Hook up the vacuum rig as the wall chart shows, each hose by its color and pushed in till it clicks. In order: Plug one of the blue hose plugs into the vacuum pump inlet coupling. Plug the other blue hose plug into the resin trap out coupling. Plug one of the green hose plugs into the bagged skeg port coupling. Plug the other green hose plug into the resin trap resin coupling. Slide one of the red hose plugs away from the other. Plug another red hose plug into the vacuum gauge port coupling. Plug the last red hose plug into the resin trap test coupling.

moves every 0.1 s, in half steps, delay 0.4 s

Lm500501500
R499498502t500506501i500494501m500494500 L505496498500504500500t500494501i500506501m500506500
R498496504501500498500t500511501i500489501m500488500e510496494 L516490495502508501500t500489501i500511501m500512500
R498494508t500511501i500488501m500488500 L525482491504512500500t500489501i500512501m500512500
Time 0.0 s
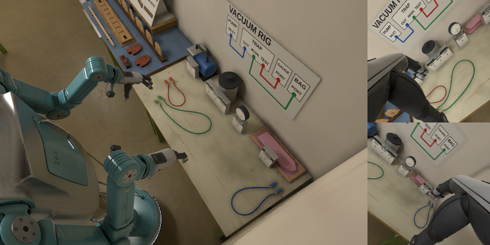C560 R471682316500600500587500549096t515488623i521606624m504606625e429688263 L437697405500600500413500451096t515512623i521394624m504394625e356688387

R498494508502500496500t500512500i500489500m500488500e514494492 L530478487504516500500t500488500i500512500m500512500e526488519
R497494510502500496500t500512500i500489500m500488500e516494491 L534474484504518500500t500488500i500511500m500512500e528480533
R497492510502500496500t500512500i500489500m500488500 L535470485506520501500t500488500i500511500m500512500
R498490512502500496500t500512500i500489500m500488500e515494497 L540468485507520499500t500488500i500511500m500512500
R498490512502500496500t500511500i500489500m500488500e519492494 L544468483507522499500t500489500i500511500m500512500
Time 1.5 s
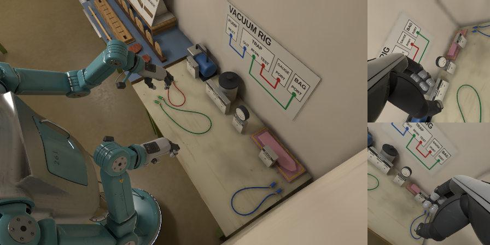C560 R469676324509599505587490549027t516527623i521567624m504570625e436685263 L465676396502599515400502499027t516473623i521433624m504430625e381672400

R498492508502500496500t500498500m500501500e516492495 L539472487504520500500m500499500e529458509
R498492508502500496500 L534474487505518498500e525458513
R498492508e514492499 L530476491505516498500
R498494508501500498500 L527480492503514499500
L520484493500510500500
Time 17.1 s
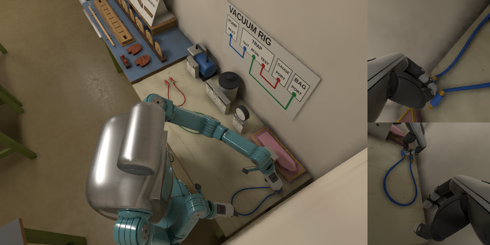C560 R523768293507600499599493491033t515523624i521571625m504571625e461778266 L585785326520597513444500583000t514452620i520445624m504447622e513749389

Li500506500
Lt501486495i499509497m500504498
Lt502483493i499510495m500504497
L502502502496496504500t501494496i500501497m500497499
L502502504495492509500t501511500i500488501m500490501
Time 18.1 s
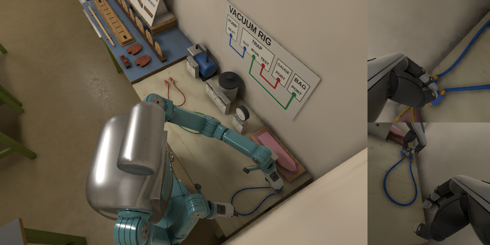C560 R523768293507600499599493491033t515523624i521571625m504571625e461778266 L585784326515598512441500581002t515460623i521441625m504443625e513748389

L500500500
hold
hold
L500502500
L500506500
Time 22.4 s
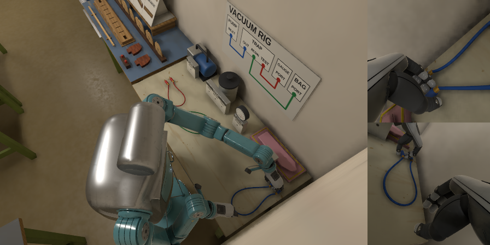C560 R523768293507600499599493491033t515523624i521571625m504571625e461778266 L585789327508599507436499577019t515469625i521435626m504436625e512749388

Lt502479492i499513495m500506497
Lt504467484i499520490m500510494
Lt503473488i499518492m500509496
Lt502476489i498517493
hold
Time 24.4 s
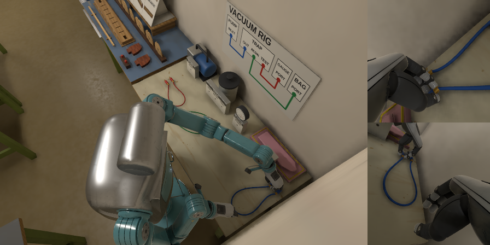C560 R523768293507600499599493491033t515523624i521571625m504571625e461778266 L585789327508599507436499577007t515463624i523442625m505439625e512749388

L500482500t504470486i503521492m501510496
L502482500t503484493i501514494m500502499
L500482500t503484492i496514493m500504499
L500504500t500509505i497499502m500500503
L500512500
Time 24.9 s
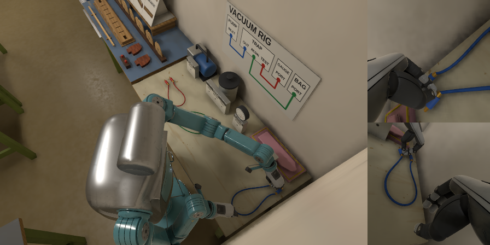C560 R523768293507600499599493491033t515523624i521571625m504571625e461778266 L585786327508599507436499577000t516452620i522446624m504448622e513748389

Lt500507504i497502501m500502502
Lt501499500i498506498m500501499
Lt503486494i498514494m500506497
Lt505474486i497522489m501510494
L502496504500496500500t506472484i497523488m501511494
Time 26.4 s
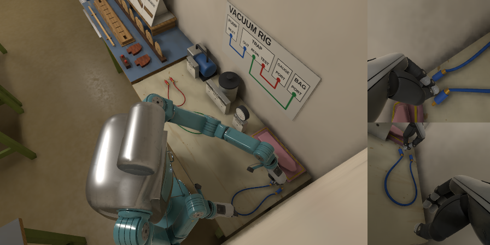C560 R523768293507600499599493491033t515523624i521571625m504571625e461778266 L587782330507599507427500569000t514450621i522450625m505449625e513748389

Lt502513504i499483504m500514479
Lt499537506i497459503m501514461
Lt500559503i494452499m500507455
Lt497549499i496465496m501499471
Lt501530495i496482495
Lm501499496
Lm500499497
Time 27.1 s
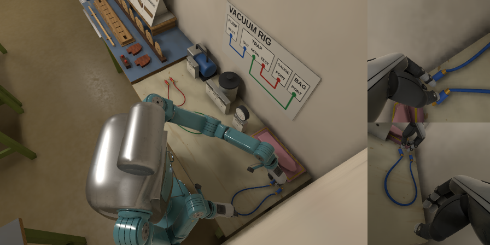C560 R523768293507600499599493491033t515523624i521571625m504571625e461778266 L587782330507599508427500569014t515471627i521421629m505462595e513747389

hold
hold
hold
hold
hold
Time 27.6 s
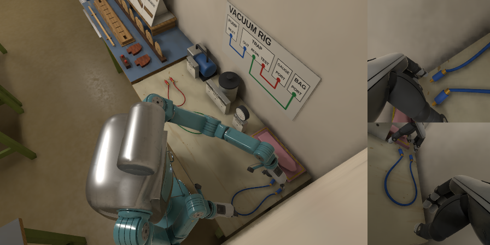C560 R523768293507600499599493491033t515523624i521571625m504571625e461778266 L587782330507599508427500569069t515512623i516399625m506457575e513747389

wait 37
L500502500t500489501i499505500
Lt500484501i499510500
L500504500t500484497i500509500
Lt500487490i500505497
L500504500t500487484i500507490
L502504500t501490486i501511482
L502506500t501489492i501510485
L500506500t501490497i501509492
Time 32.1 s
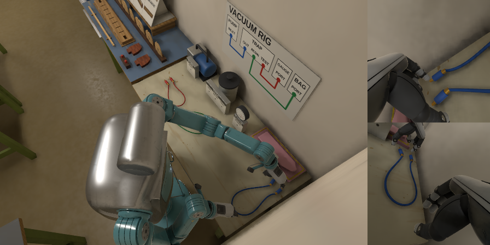C560 R523768293507600499599493491033t515523624i521571625m504571625e461778266 L587783330507599508427500569046t516495622i515410626m506457575e513748389

L500506500t500495499i501510498
L500506500i501505500
L500508500i501505500
L500508500
Lt500499500
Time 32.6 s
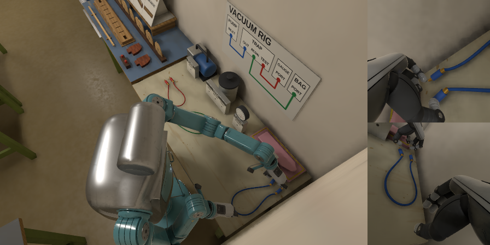C560 R523768293507600499599493491033t515523624i521571625m504571625e461778266 L587784330507599508427500569021t517477607i516425608m506457575e513748389

Li500502499m500500499
Lt501495499i501506498m500500497
Lt501499500i500501500m500499500
Lt500496499i500503499m500500499
L498506498502500498500t500500501i499497501m500500501
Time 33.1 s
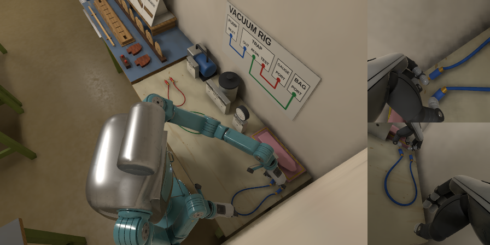C560 R523768293507600499599493491033t515523624i521571625m504571625e461778266 L587785330507599508427500569017t517476606i517432608m506457575e513748389

L498510496504500496500m500500501
L498512496505500493500
L498510496
L498512496504498496500
L498512498506498495500
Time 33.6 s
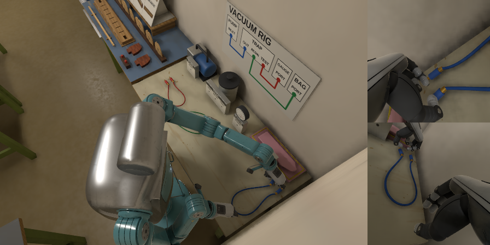C560 R523768293507600499599493491033t515523624i521571625m504571625e461778266 L587786330508599509427500569012t517473606i517434607m506457573e513748389

L498514498506500495500
L498514498
L500512500502500498500
L500510500
L500510500
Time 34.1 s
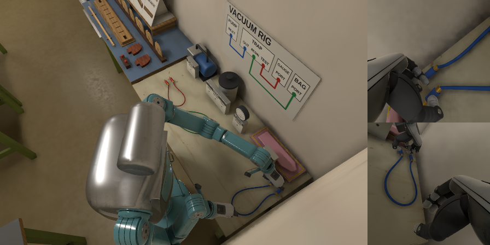C560 R523768293507600499599493491033t515523624i521571625m504571625e461778266 L587789329512598513427500568014t517474607i517432608m506456574e511750388

L500508500
L500504502
L500502502
hold
L500502500
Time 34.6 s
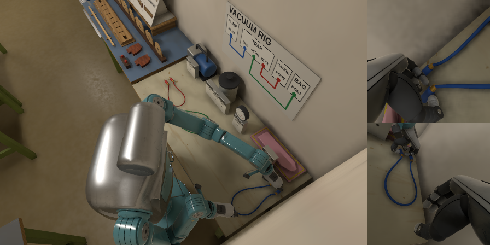C560 R523768293507600499599493491033t515523624i521571625m504571625e461778266 L587792329513598514427500568014t517474607i517432608m506456574e510751388

L500504500
hold
hold
L500502500
L502502500
hold
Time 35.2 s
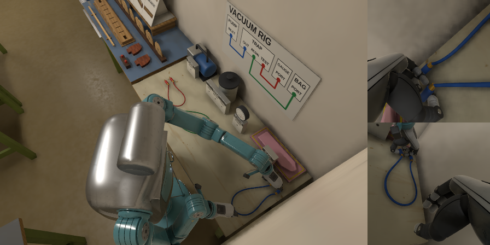C560 R523768293507600499599493491033t515523624i521571625m504571625e461778266 L587793329513598514427500568014t517474607i517432608m506456574e510752388

L500502498
hold
L500504500
hold
hold
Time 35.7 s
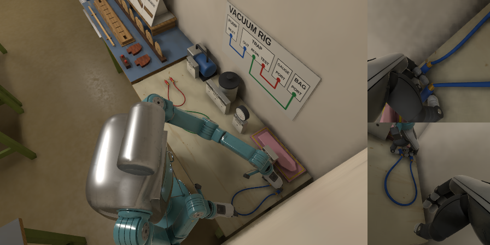C560 R523768293507600499599493491033t515523624i521571625m504571625e461778266 L587794329513598514427500568014t517474607i517432608m506456574e510752388

L500502500
L500504500
hold
L500506500
L498506500
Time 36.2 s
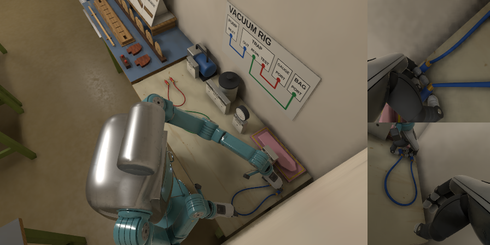C560 R523768293507600499599493491033t515523624i521571625m504571625e461778266 L587794329513598514427500568014t517474607i517432608m506456574e510752388

L500500500
hold
hold
hold
Li500499501
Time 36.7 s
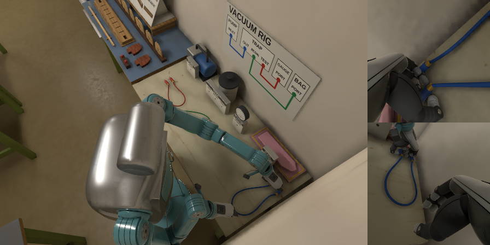C560 R523768293507600499599493491033t515523624i521571625m504571625e461778266 L587794329514598514427501568014t517474607i517433607m506456574e510752388

hold
hold
hold
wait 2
Lt500495500i500505500
hold
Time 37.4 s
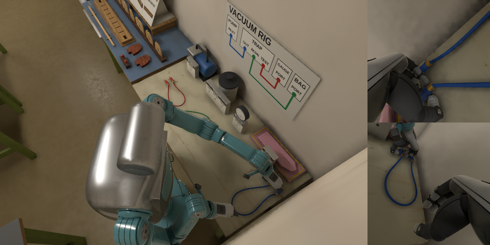C560 R523768293507600499599493491033t515523624i521571625m504571625e461778266 L587794329514598514427500568014t517474607i517433608m506456574e510752387

L498502500i500505500
Li501505500
Lt501499500i501505500
Lt501498500i501505500
Lt500501499i499500500
L500502502t500499498i500501499m500500499
Lt500498498i500502498m500500497
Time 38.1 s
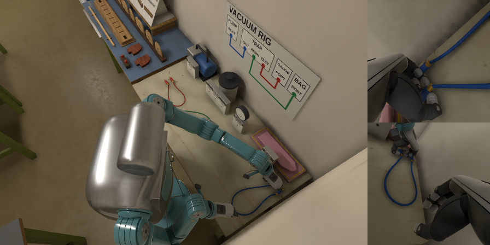C560 R523768293507600499599493491033t515523624i521571625m504571625e461778266 L587794329514598514427500568006t517469607i518438608m506456574e510752387

Lt500497499i500503499
L500502500m500500497
Lt500498499m500500497
Lt500497499i500504499m500500497
L500504500t500498499m500500497
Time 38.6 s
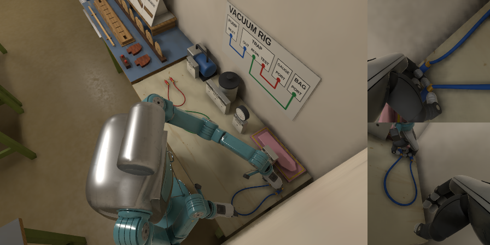C560 R523768293507600499599493491033t515523624i521571625m504571625e461778266 L587794329513598514427500568004t518468606i518441607m506456572e510752388

hold
Lm500500497
L500502500
hold
hold
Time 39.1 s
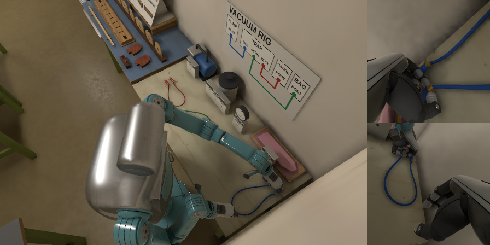C560 R523768293507600499599493491033t515523624i521571625m504571625e461778266 L587794329514598514427501568003t518467606i518441607m506456567e510752388

L500504500
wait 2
L500500500
L500494500
L500488500
L502484500
L500482500
L500480500m500499499
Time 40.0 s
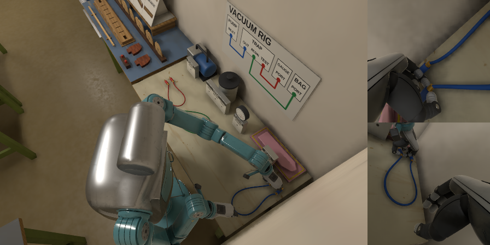C560 R523768293507600499599493491033t515523624i521571625m504571625e461778266 L587794329513598514427500568003t518467606i518441608m506456565e510752388

L500480500t500500499i501503499m500499501
L500480500m500500502
L500480500
L500482500m500500502
L500490500
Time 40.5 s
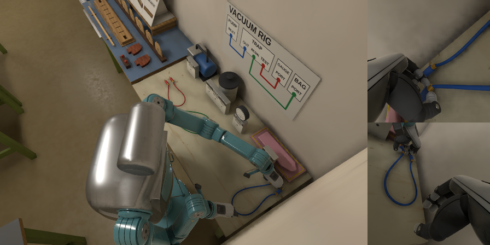C560 R523768293507600499599493491033t515523624i521571625m504571625e461778266 L587790329513598514427500568003t518467606i518441608m506456565e511751388

L500496500
hold
hold
L490496501500504500500
L481494506500508500500
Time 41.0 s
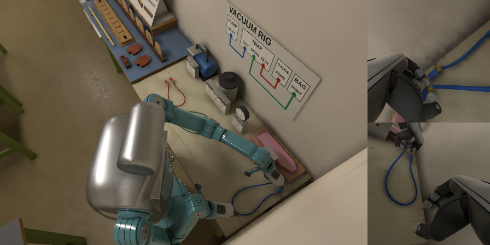C560 R523768293507600499599493491033t515523624i521571625m504571625e461778266 L587786329513598514427500568004t518468606i519441608m506456568e512750388

L473490511500512500500
L471488511500514502500
L469484511500516502500
L465486514500518502500
L464488518500520500500
L464488522500520500500
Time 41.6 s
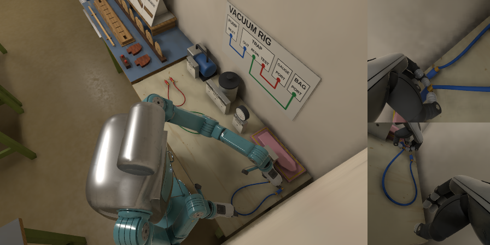C560 R523768293507600499599493491033t515523624i521571625m504571625e461778266 L583784331514598513431500572004t518468606i519441608m506456568e511751392

L465490526500520502500i500503498
L467494528500522502500t499498500
L469496533500522500500i500504498m500500499
L470498537500524500500m500500498
L470500537500524502500t500498499i501503499
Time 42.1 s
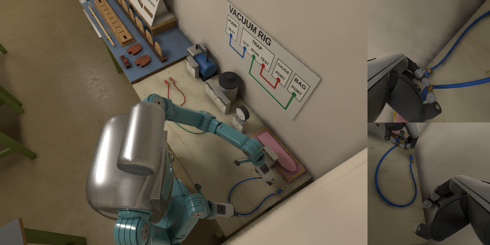C560 R523768293507600499599493491033t515523624i521571625m504571625e461778266 L574781335516598511444500583004t518468606i519441608m506456568e508754401

L470500537500524502500
L472498537500524502500m500500499
L472498537500524502500
L472500537500522500500t500499499m500500501
L472500539500522500500i500502499
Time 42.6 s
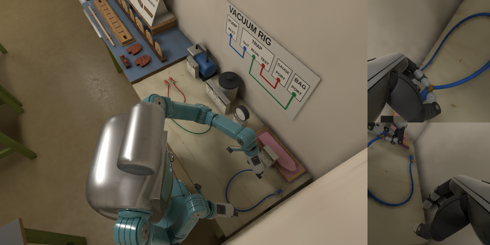C560 R523768293507600499599493491033t515523624i521571625m504571625e461778266 L566780343518598507462500593004t517468607i518441607m506456566e504754412

L472498541500522500500
L474500539500520502500m500500501
L478502539500520502500
L480500536500518502500
L480500534500516500500
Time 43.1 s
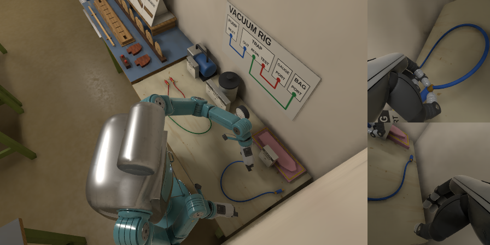C560 R523768293507600499599493491033t515523624i521571625m504571625e461778266 L558779353519598503483500598004t517468607i519441608m506456566e499753423

L483500530500516500500
L485500526500514500500
L486500522500510502500
L492500515500506502500
hold
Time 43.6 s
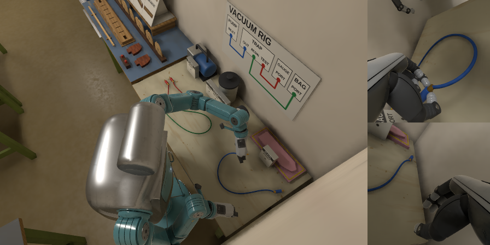C560 R523768293507600499599493491033t515523624i521571625m504571625e461778266 L552779363519598500500500600004t517468607i519441608m506456567e495751432

hold
hold
B499502503
B496509512
B492518526
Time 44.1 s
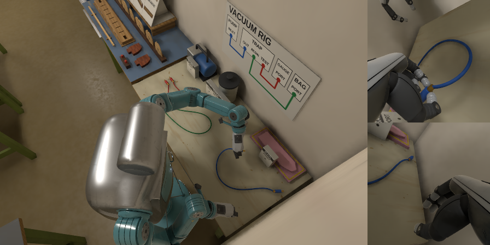C560 R523768293507600499599493491033t515523624i521571625m504571625e461778266 L549779368519598498508500600004t517468607i519441608m506456567e492750436

B487527539
B483534550
B480541560
B478545567
B476548571
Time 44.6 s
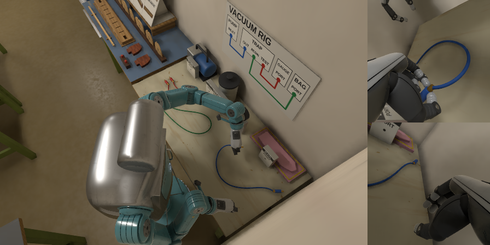C560 R523768300507600500600493495033t515523624i521571625m504571625e462778272 L546779376519598499504500600004t517468607i518441608m506456567e487750442

B475549572
B475548572
B476546569
B478542563
B482536554
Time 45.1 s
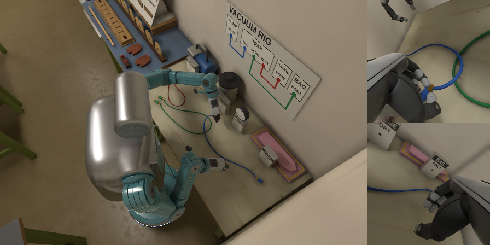C560 R517768347507600501598493518033t515523624i521571625m504571625e465778305 L522779426518598503481500598004t517468607i518441608m506456567e449750476

L501498496502500501500 B486529544
B490522532
B494513519
hold
hold
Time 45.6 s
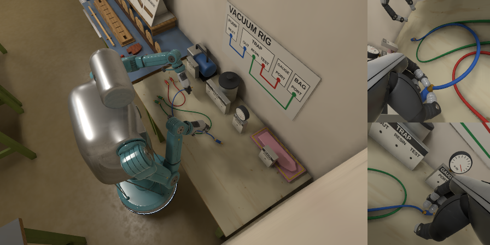C560 R498768394507600503590493542033t515523624i521571625m504571625e459778340 L484779472517598508457501590004t517468607i518441608m506456567e401750502

hold
hold
hold
hold
L498502508
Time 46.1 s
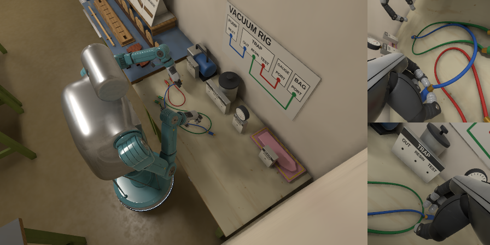C560 R492768405506600503587493548033t515523624i521571625m504571625e456778348 L472779481516598509451500587004t517468607i518441608m506456567e388750506

L494506520
L491508529
L490510536
L491512538500498500500
L491512538
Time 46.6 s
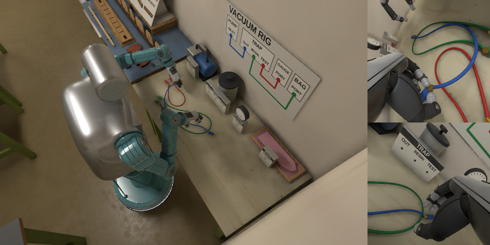C560 R492768405506600503587493548033t515523624i521571625m504571625e456778348 L472779482516598509451500587004t517468607i518441608m506456567e388750506

L489510537
L488510535
L491508529
L494506524
L498504512
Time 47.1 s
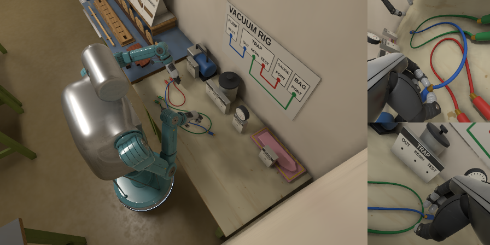C560 R492768405506600503587493548033t515523624i521571625m504571625e456778348 L470782491516598509450500587004t517468607i518441608m506456567e384749508

L500502504
hold
hold
hold
hold
